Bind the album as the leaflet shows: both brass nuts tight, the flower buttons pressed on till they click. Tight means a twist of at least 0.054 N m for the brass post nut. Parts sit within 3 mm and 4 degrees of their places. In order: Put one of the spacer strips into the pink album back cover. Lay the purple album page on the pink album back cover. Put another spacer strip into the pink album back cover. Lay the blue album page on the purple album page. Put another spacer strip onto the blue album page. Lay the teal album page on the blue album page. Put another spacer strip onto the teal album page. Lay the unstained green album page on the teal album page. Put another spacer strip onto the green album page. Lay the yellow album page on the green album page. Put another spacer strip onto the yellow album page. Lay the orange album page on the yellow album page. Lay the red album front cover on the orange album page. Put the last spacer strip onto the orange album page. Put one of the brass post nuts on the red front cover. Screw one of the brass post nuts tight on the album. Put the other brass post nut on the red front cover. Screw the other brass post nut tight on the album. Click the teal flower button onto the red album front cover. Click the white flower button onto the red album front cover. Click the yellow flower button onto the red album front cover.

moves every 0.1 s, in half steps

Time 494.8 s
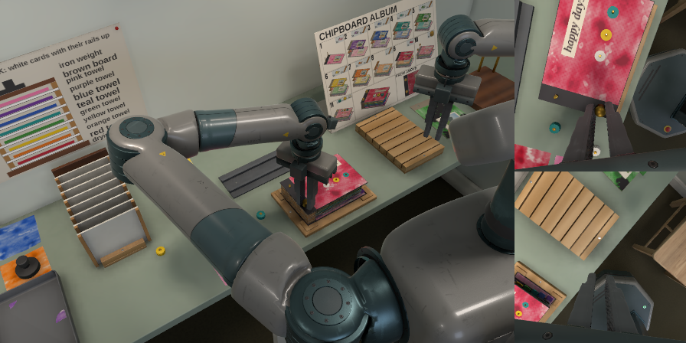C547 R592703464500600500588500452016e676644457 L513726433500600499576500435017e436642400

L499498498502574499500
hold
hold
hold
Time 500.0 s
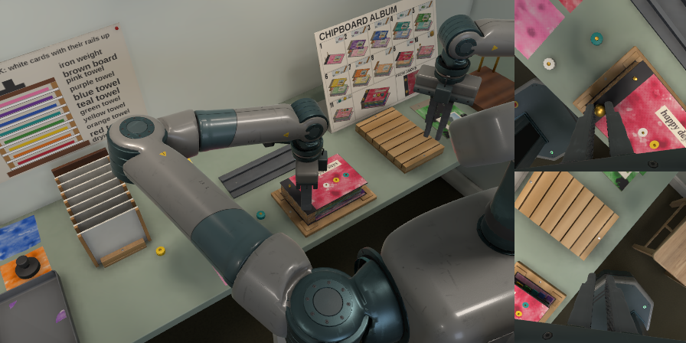C547 R592703464500600500588500452016e676645457 L513726433500600500517500599017e436642400

L497500499500638500500
L497500499501638502500e501500502
L497500499502638499500
L498500501502638499500
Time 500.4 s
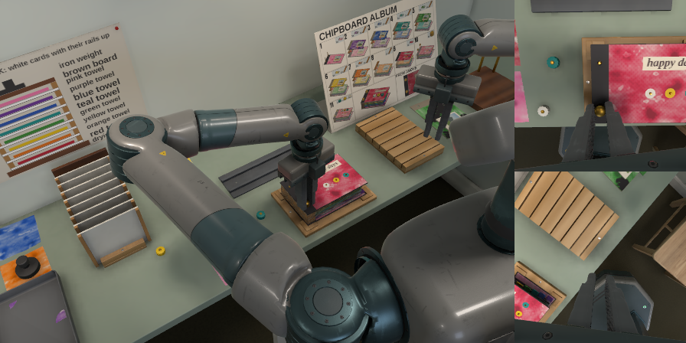C547 R592703464500600500588500452016e676645457 L513726433500600500585500553017e436642400

L498498501500638500500e503500503
L498498501501640502500
L498500501503640501500
L500500500502638499500e500500500
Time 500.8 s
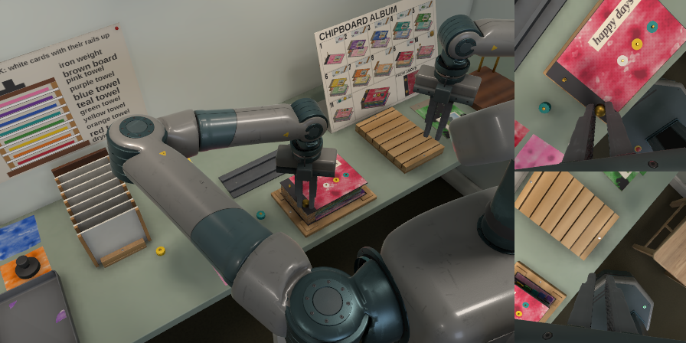C547 R592703464500600500588500452016e676644457 L513726433500600499596500472017e436642400

L500498500502638499500
L500498500502618499500
L500498500502574499500
hold
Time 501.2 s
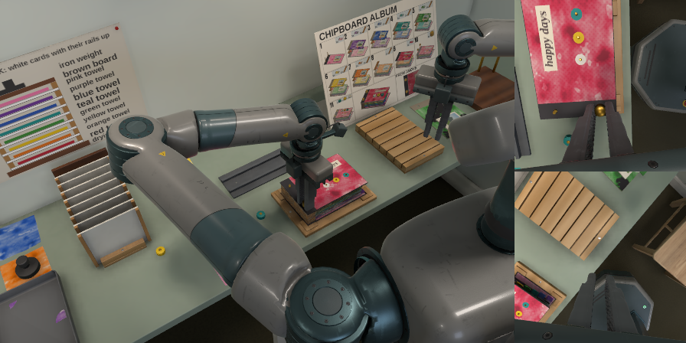C547 R592703464500600500588500452016e676645457 L513726433500600500555500416017e436642400

hold
hold
hold
L500498500500452500515
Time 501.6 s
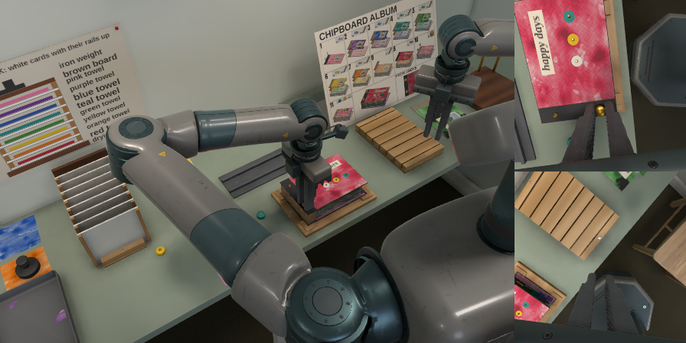C547 R592703464500600500588500452016e676645457 L513726433500600500552500414017e436642400

L500498500500404500509e503500503
L500498500500370500500
L501500497500362500500
L500500496500360500500e500498500
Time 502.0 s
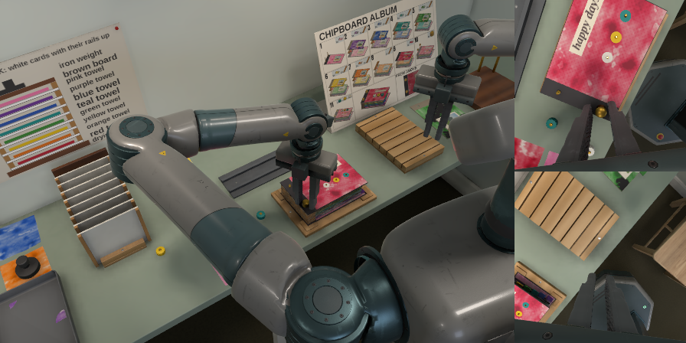C547 R592703464500600500588500452016e676644457 L513726434500600500589500454026e436642400

L498500496500360500500
L499498498500360500500
L499498498500360500500
L499498498500358500500e500498500
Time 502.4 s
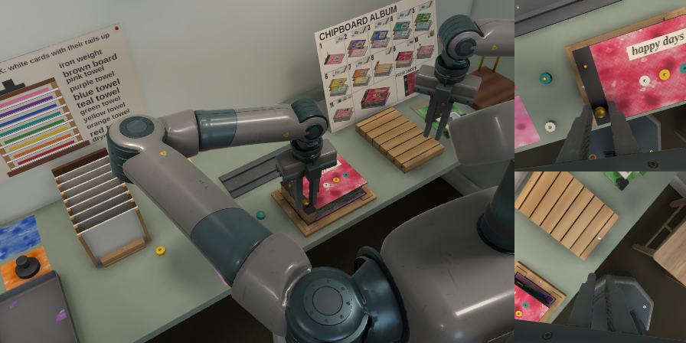C547 R592703464500600500588500452016e676645457 L513726433500600500589500546026e436642400

L499498498500358500500
L501498497500360500500
L501498497500360500500
L501500497500360500500e501504502
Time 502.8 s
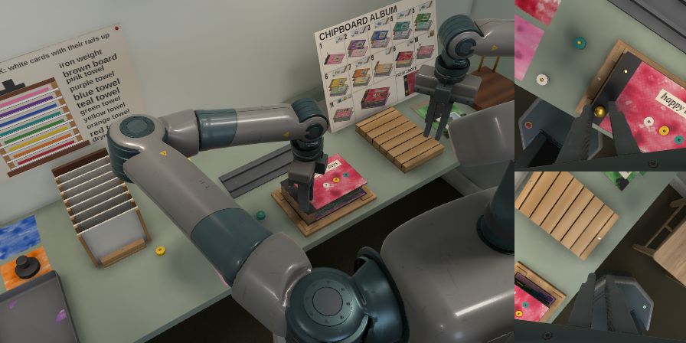C547 R592703464500600500588500452016e676645457 L513726433500600500523500597026e437642400

L499498498502360499500
L499498498502360499500
L498498496500358500500e500502500
L499500498500358500500
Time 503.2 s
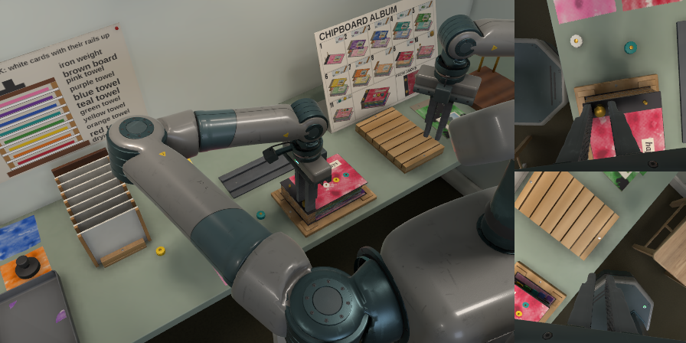C547 R592703464500600500588500452016e676644457 L513726433500600500441500581026e436642400

L499498498500366500500e500494500
L499498498500408500500
L499498498500460500484
L501498497500532500500
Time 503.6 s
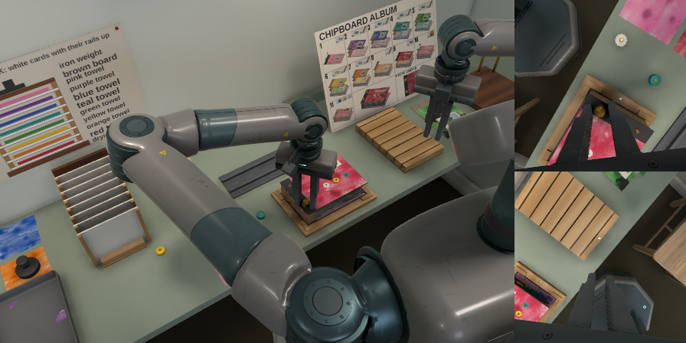C547 R592703464500600500588500452016e676645457 L513726433500600500406500533021e436641400

L501500497500590500500
L499500498500626500500
L499500498500638500500e497500499
L499500498502640499500
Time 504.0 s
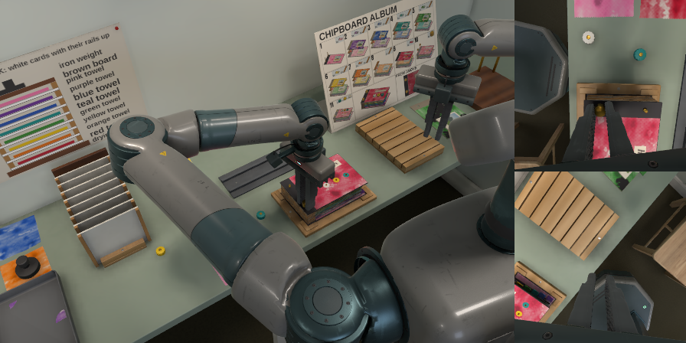C547 R592703464500600500588500452016e676645457 L513726433500600500435500576017e436642400

L499500498500642500500
L497500499500642500500e497500499
L497500499500640500500
L497500499500640500500
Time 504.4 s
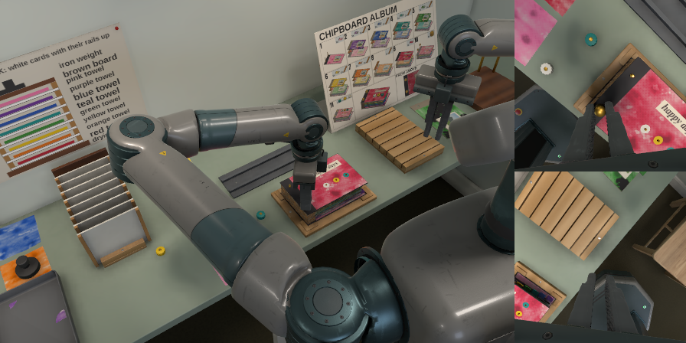C547 R592703464500600500588500452016e676644457 L513726433500600500526500597017e436642400

L497500499500640500500e497502499
L497500499500640500500
L497500499502640499500
L498500501502642499500e503498501
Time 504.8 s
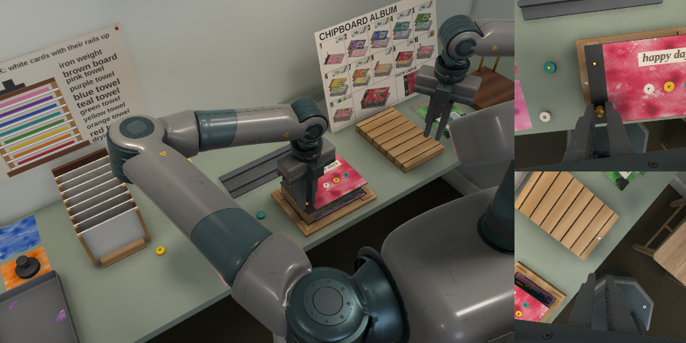C547 R592703464500600500588500452016e676645457 L513726433500600500584500554017e436642400

L498500501502642499500
L499498498501642502500
L500498496501642502500
L498498496501642502500e501500502
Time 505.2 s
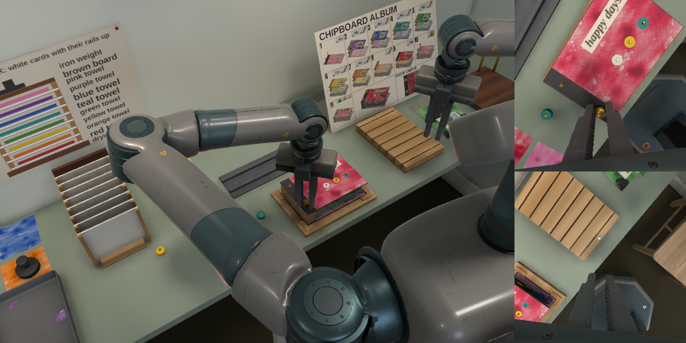C547 R592703464500600499588500452016e676645457 L513726433500600500596500472017e436642400

L498498496500634500500
L499500498500594500500
L499500498500550500500
hold
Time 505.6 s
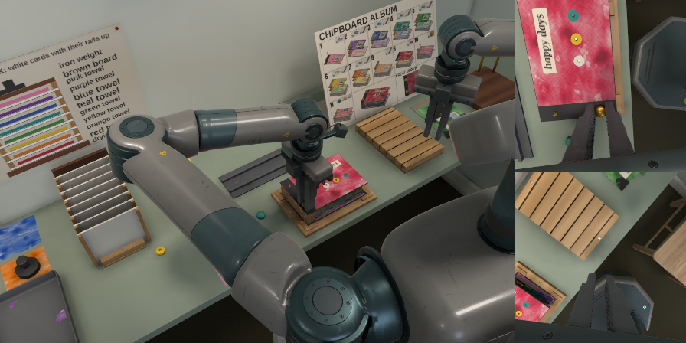C547 R592703464500600500588500452016e676644457 L513726433500600500555500417017e436642400

hold
hold
R524506513502502499516 L499500498500500500515
R550516532502510499500 L499496498
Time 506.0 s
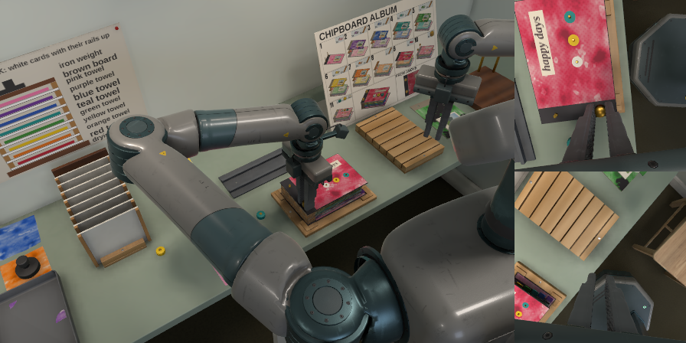C547 R592703464500600500588500452016e677645457 L513726433500600500552500415017e436642400

R581526551500538500500 L499484498
R596532561500570500500 L498468496
R608536567500596500500 L490450492502488499500
R610536571502610499500 L472440482502472499500
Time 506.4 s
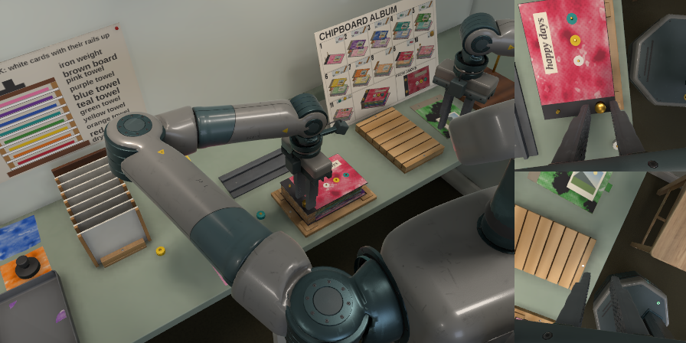C547 R606708473500600499572500431032e689649449 L513723433500600500552500415032e436639399

R610534571502620499500e556510454 L438444465500442500500e453464440
R608534572501626497500e547508459 L407454446500414500500e430468409
R610534571501630497500e539508465 L386462434500392500500e419474385
R608536572502630499500e532512470 L380464430500378500500e417482371
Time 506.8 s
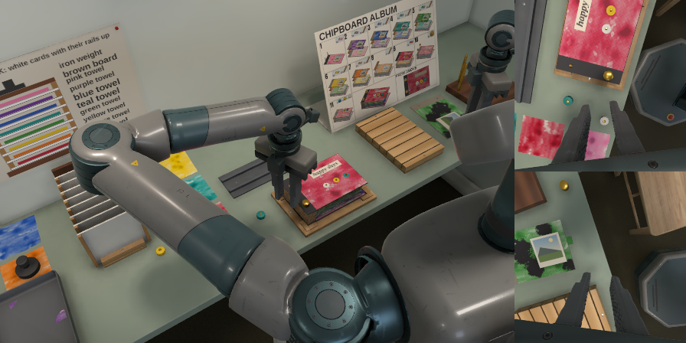C547 R627716488500600499497499400032e698651441 L499713425500600501585500447032e424633385

R610536571502626499500 L380466430498372501500e423488366
R610536571502622499500 L380466430497368499500e434492361
R610536573501614497500 L380466430497370499500e440498354
R608536572501602497500 L382466431498374501500e450504358
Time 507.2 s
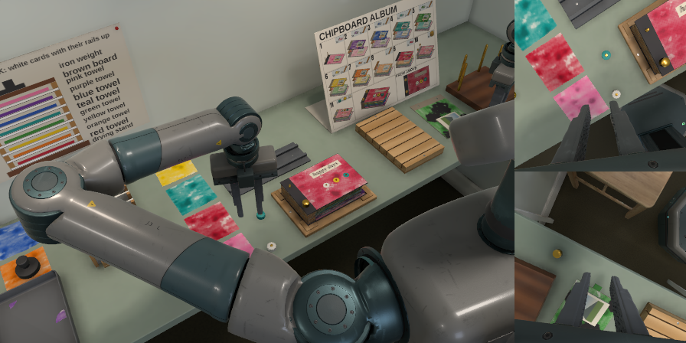C547 R647722501499600499429499429032e703653436 L478707413501600501597499523032e412632359

R601542566502574499500 L395470440498384501500e463510376
R588550557502544499500 L417476452498398501500e475510403
R560558539504520498500 L449486471498432501500e488506444
R529562520 L475492485
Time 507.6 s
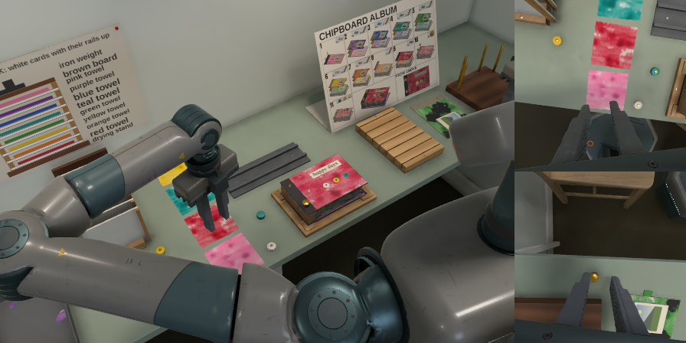C547 R663731511499600499409499458032e703655436 L462703405501600500565499576032e406633340

R507544506
R500522500502498499500
L501498497500500500500
hold
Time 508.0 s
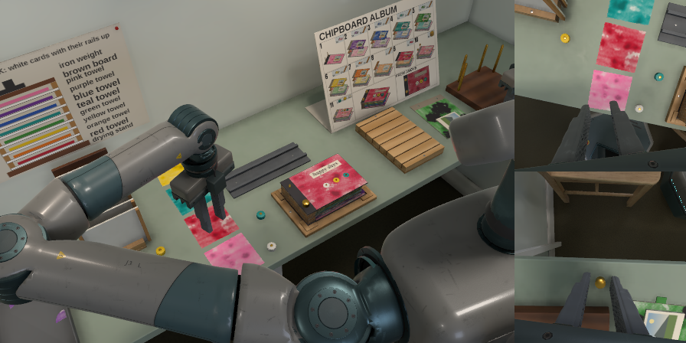C547 R664737512500600500409500458032e702657437 L461703404500600500562500579032e406633339

hold
R495506504
R493514510
R493520510 L499500498
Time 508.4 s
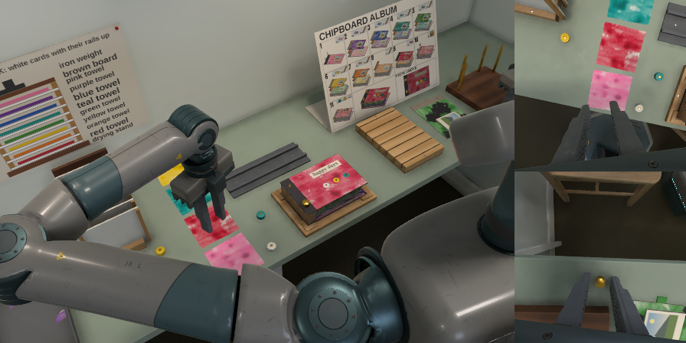C547 R663738513500600500409500458032e701657438 L462703404500600500562500579032e406633339

R495520504
R499514498
R499506498
hold
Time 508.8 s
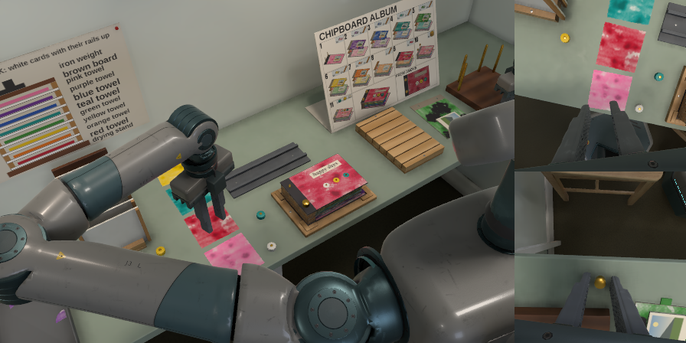C547 R663741514500600500409500458032e701658438 L461703404500600500562500579032e406633339

R499498498500500500478
hold
hold
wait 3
R499492498
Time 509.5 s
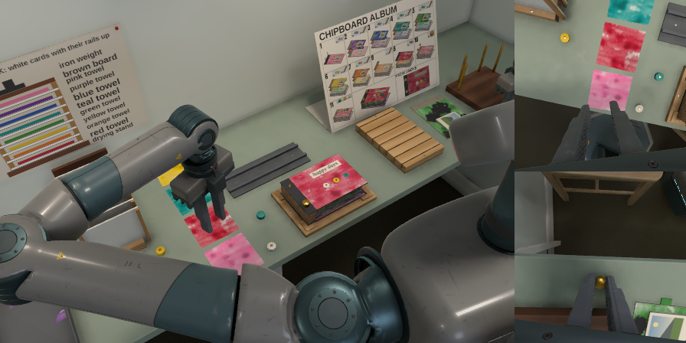C547 R663741514500600500409500458017e700658438 L461703404500600500562500579032e406633339

R499464498
R499426498
R494388496
R480372489500498500500
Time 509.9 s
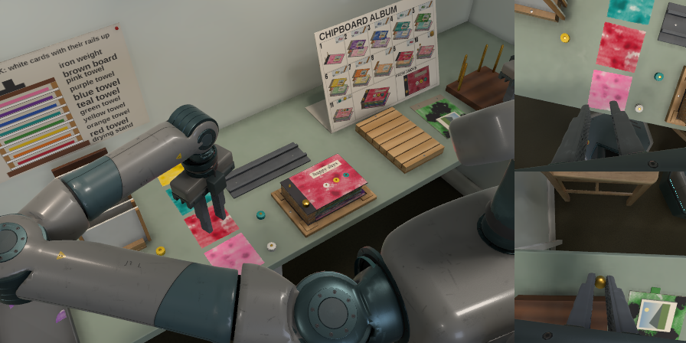C547 R662728513500600500409500458017e701655438 L462703404500600500562500579032e406633339

R440398475500482500500
R400436460500464500500
R370472447499438498500e472490530
R360490443497418499500e463494539
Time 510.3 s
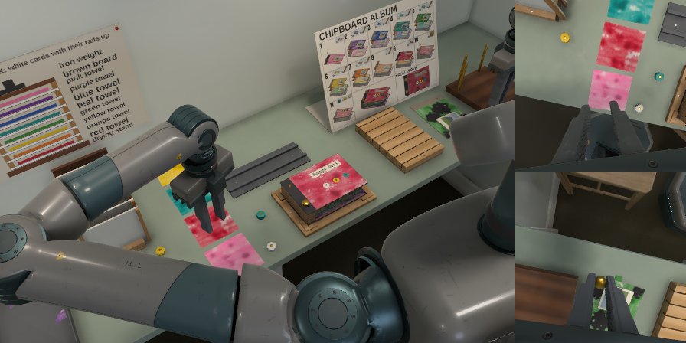C547 R645717507501600501422501437017e700652439 L461703404500600500562500579032e406633339

R359496442498402501500e456496542
R359498442498392501500e448500544
R358498440499386503500e441500549
R358498440498382501500e432500553
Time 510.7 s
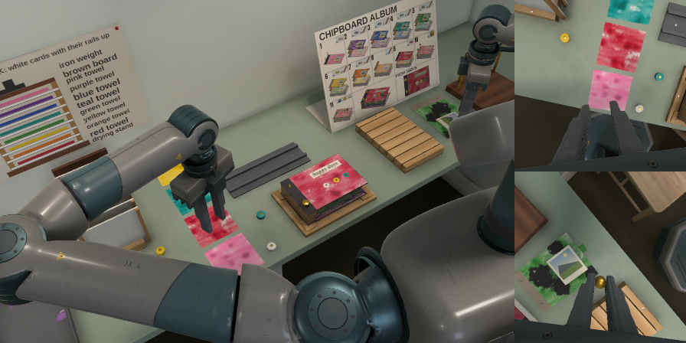C547 R620717497500600501477501403017e692651447 L461703404500600500562500579032e406633339

R358498440498378501500e423502557
R359498442498376501500e413502555
R359498442498372501500e406502559
R359498442499370503500e399500553
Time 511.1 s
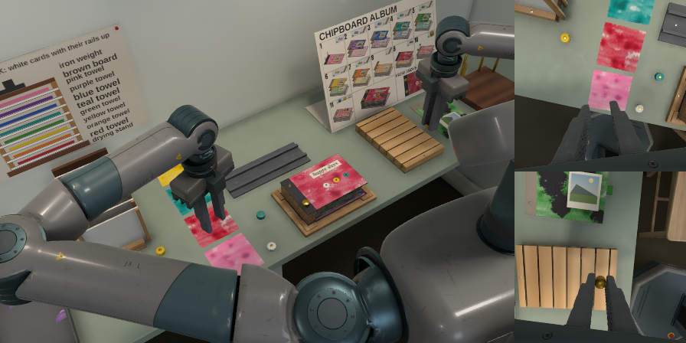C547 R595717487501600500551500414017e677651457 L461703404500600500562500579032e406633339

R359498442499368503500e388500554
R359500442501368502500e382502550
R359498442501368502500e378504545
R359498442501368502500e371504540
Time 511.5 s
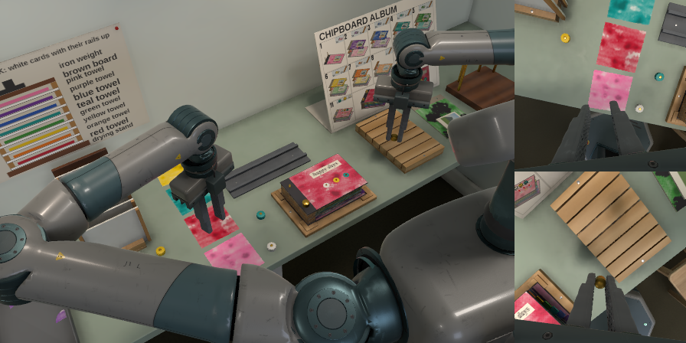C547 R570717477500600500598500478017e657651465 L461703404500600500562500579032e406633339

R360498443498370501500e367500532
R360498443500372500500
R360498443501376502500
R361498441501380502500
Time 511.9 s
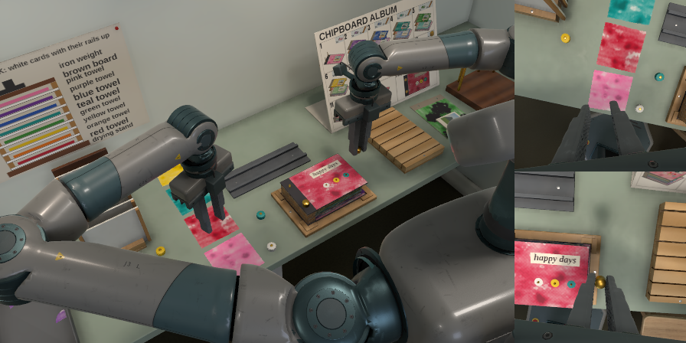C547 R545717467501600500585499553017e633651470 L461703404500600500562500579032e406633339

R361498441501384502500
R361498443501388502500
R361498443501394502500
R362498444499404503500
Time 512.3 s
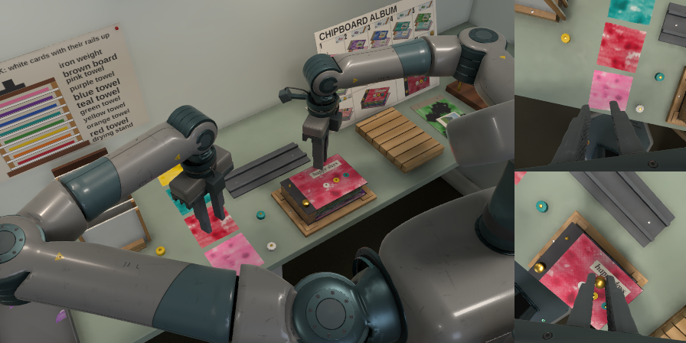C547 R520717457501600500533500594017e607651470 L461703404500600500562500579032e406633339

R367500445499424503500
R377504449501448502500
R412522461502472504500
R451540479
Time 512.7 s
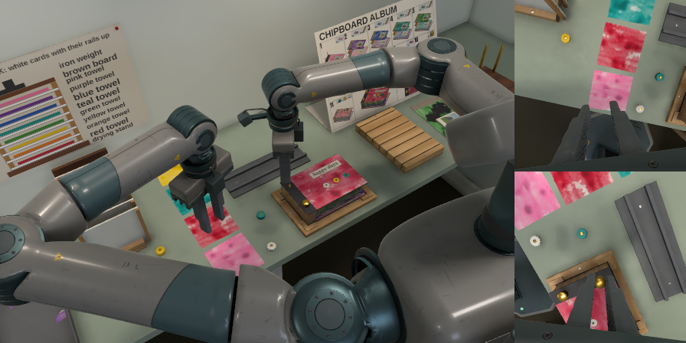C547 R500720449501600500503500600017e585652464 L461703404500600500562500579032e406633339

R486536493
R499518498501500502500
hold
hold
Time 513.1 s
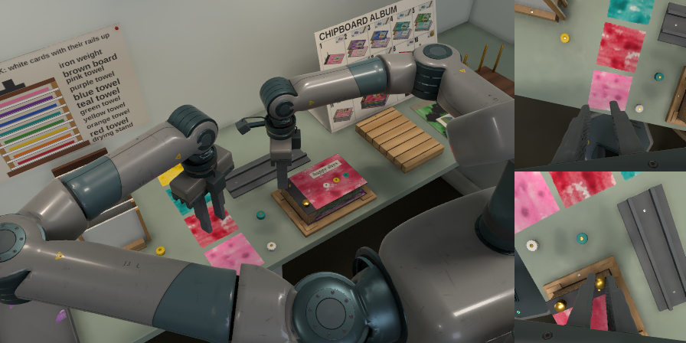C547 R499723449500600500503500600017e583655463 L461703404500600500562500579032e406633340

R502498499
R504498500
R520498500
R533500500
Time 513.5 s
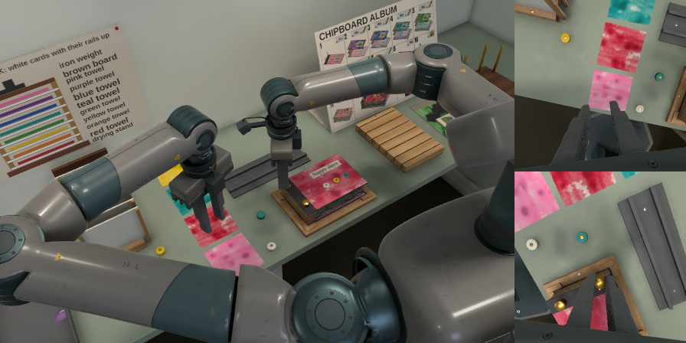C547 R500723449500600500503500600017e584655463 L461703404500600500562500579032e406633339

R530500499
R518502501
R505504497
R502508499
